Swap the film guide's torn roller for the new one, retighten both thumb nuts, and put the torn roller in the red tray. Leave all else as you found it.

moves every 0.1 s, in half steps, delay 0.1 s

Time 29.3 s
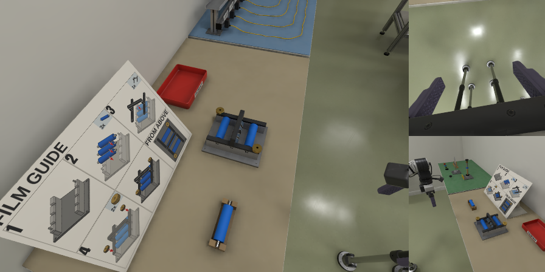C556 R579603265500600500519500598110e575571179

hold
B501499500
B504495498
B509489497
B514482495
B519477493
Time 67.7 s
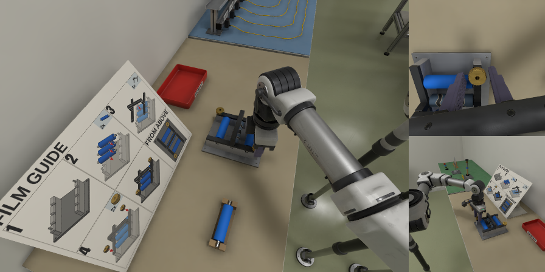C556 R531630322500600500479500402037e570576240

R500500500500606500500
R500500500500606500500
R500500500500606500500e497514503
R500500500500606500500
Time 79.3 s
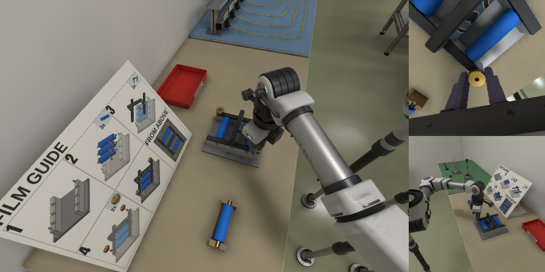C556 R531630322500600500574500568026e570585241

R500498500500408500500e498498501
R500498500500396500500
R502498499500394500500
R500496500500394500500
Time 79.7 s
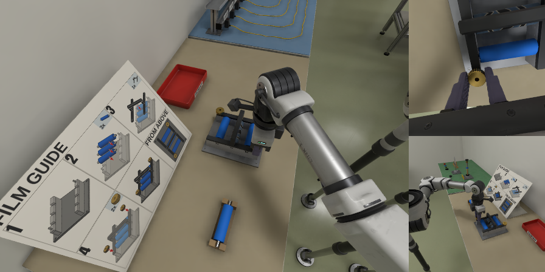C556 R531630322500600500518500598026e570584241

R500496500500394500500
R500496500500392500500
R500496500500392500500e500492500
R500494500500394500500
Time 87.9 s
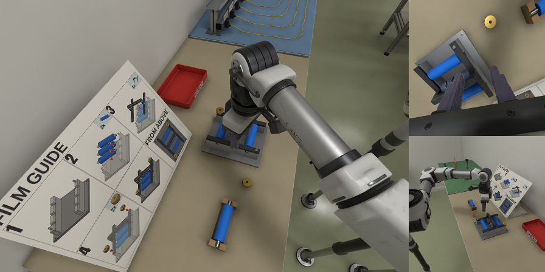C556 R517616322500600500431500428042e564569245

R488498536500598500500
R488498536500598500500
R488500536500598500500e475484523
R488500536500598500500e475478526
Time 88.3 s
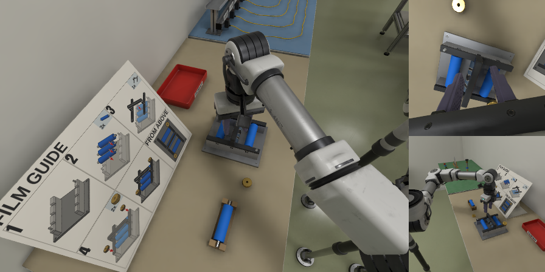C556 R514616329500600500401500489042e557572251

R488500536500598500500e474490528
R488500536502598499500
R487500537500598500500
R487500537500598500500
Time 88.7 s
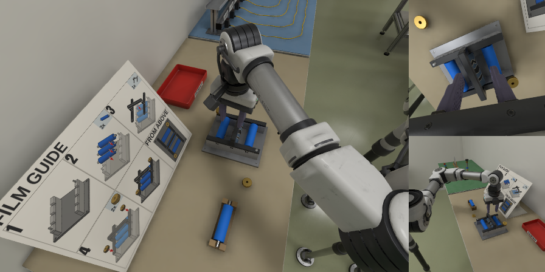C556 R512616336500600500417500555042e551570256

R487502537500598500500
R487502537500598500500e476500528
R490500537500598500500e479478531
R490498537500598500500e479484531
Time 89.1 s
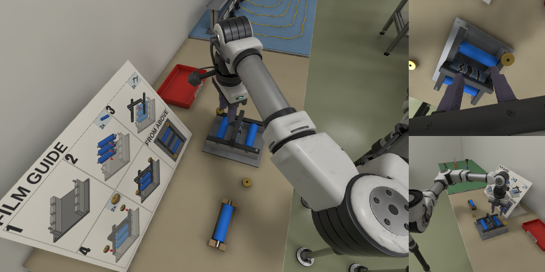C556 R510616343500600500463500593042e545572262

R490498537501600502500e479496531
R488502539501600502500e477508532
R490504537500598500500e477512532
R491516536500592500500
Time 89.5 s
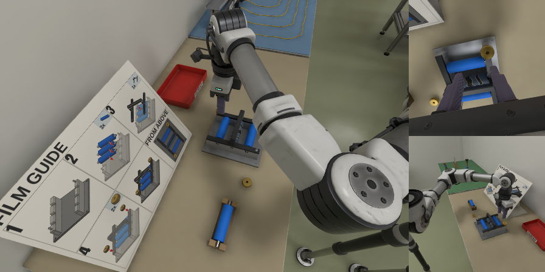C556 R507616352500600500540500592042e541570269

R492528531500582500500
R494536518500552500500
R497534505500522500500
R499522498
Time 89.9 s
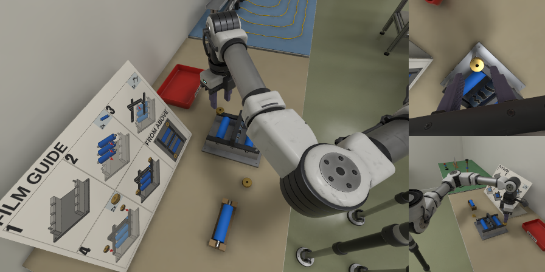C556 R506621358500600500582500558042e537574274

hold
hold
R500500500
R500502500
R500506500
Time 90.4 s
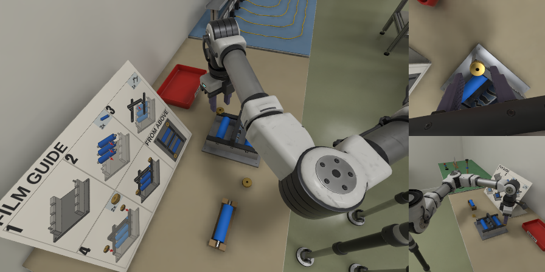C556 R505624358500600500583500556042e537575274

R501514502
R501524502
R501532502
R500528500500502500500
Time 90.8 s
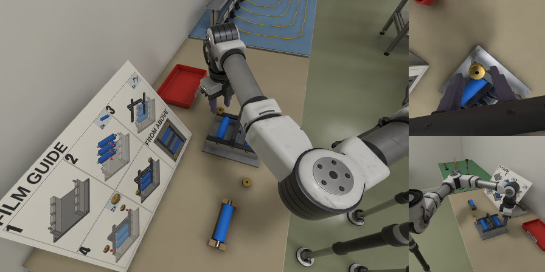C556 R506627358500600500583500556042e537577274

R500520500
R500512500
hold
hold
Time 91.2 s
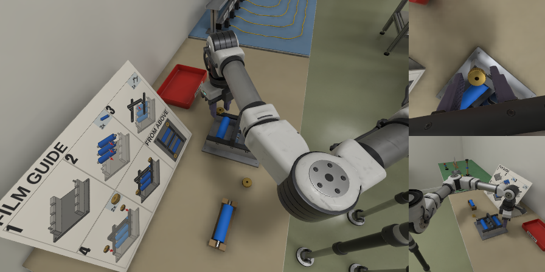C556 R506631358500600500583500555042e537579274

hold
R500498500500500500460
R500500500500500500460
R500500500500500500460
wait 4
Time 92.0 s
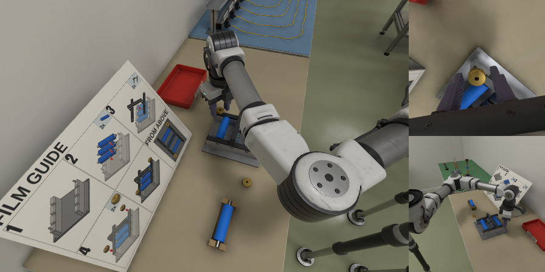C556 R506631358500600500583500555039e537579274

R500500500500500500468
hold
hold
R500500500500488500500
R500500500500468500500
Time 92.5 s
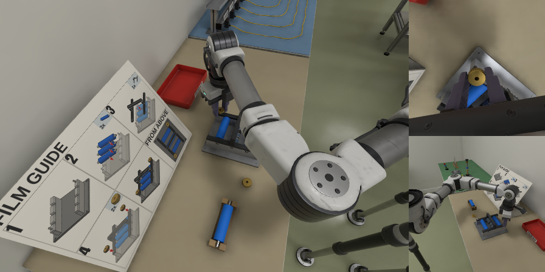C556 R506631358500600500583500555026e537579274

R500500500500442500500
R500500500500416500500
R500498500500400500500e500500500
R500498500500394500500
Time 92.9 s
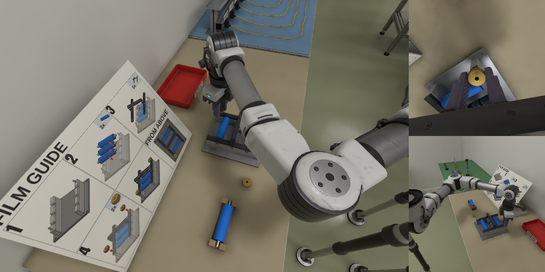C556 R506631358500600500557500582026e537578274

R498498501500394500500
R498498501500394500500
R498498501500394500500e500498500
R498498501500394500500
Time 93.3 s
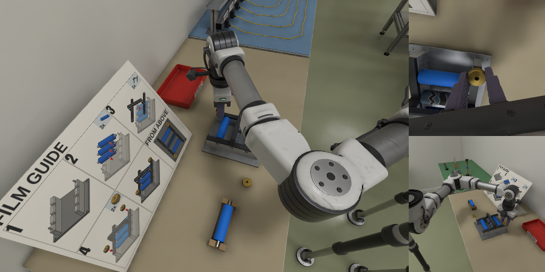C556 R506631358500600500486500599026e538578274

R498498501500394500500
R498498501500394500500
R498498501500394500500
R498498501500392500500
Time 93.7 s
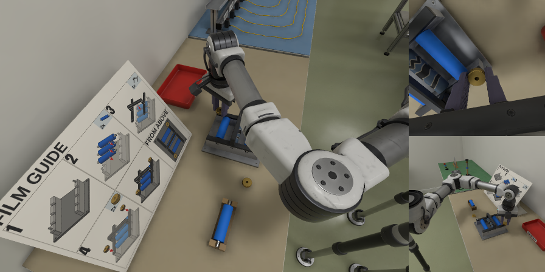C556 R506631358500600500423500564026e538577274

R498498501500392500500e498506501
R498498501500394500500
R498498501500394500500
R498498501500394500500
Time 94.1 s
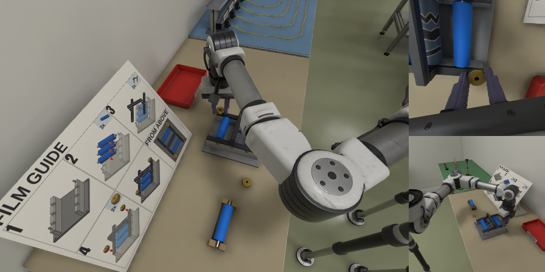C556 R506631358500600500400500494026e538577273

R498498501500394500500
R498498501500394500500
R500498500500394500500
R500498500500392500500
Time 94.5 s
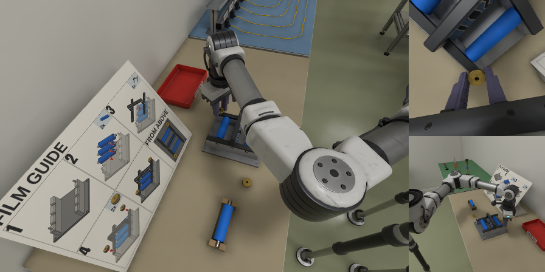C556 R506631358500600500431500428026e538576274

R500496500500392500500e500500500
R500496500500394500500
R500496500500394500500
R500498500500394500500
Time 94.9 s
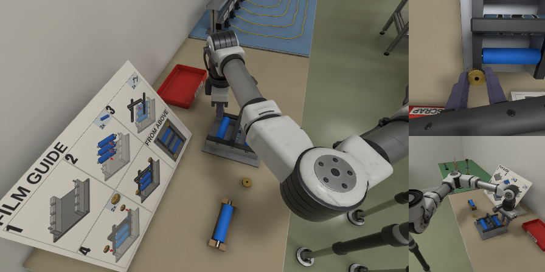C556 R506631358500600500499500400026e538575273

R500498500500394500500
R501496502500394500500
R501498502500394500500
R500498500500394500500
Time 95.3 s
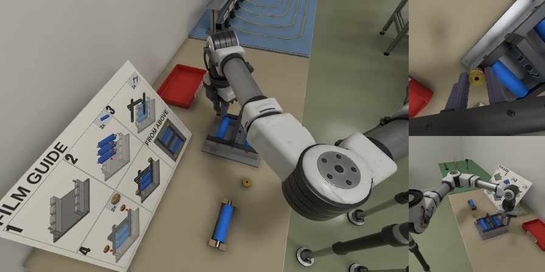C556 R506631358500600500567500426026e538573273

R500498500500404500500e500498500
R500498500500424500500
R500498500500452500500
R500498500500478500500
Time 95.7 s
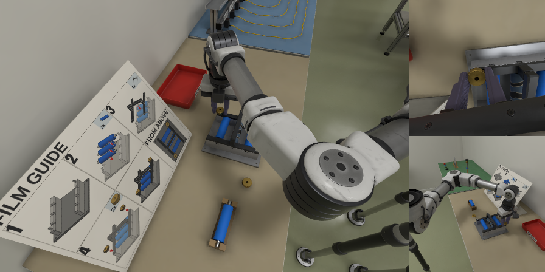C556 R506631358500600500599500483026e538572273

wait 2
R500498500500500500500
hold
R500498500500500500514
R500498500500500500511
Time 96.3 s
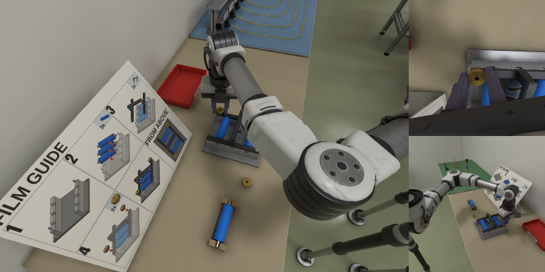C556 R506631358500600500600500493026e538572273

hold
hold
R500500500500512500500
R500500500500530500500
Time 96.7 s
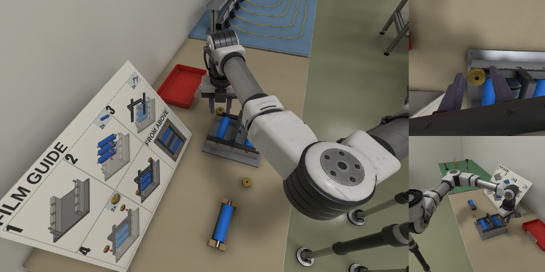C556 R506631358500600500600500492037e538572273

R500500500500558500500
R500500500500584500500
R500500500500600500500
R500500500500604500500
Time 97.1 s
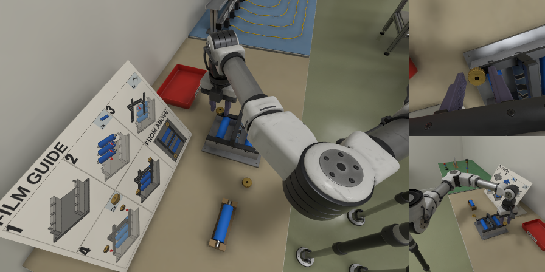C556 R506631358500600500586500449037e538572273

R500500500500606500500
R500500500500606500500
R500500500500606500500e500512497
R500500500500606500500
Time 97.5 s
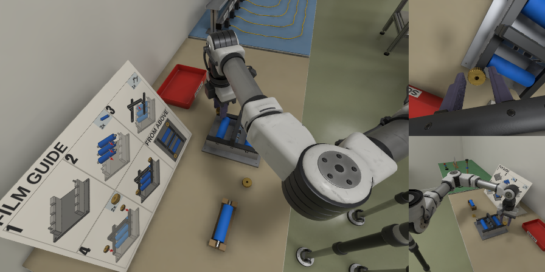C556 R506631358500600500529500404037e538573274

R500500500500606500500
R500500500500606500500
R500500500500606500500
R500500500500608500500
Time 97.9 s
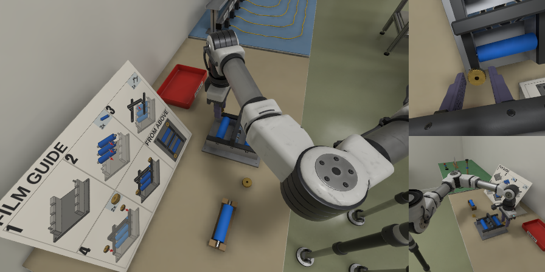C556 R506631358500600500456500410037e538575274

R500500500500608500500e498514501
R501500502500606500500
R501500502500606500500
R500500500500606500500
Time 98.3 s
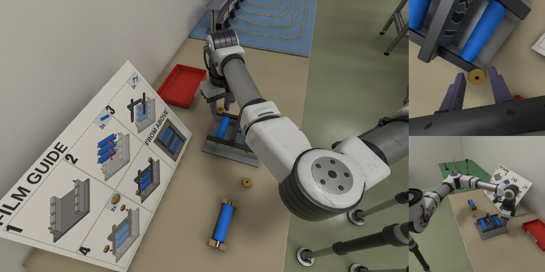C556 R506631358500600500406500465037e537577274

R499500498500606500500
R499500498500606500500
R500500500500606500500
R500500500500606500500e500510500
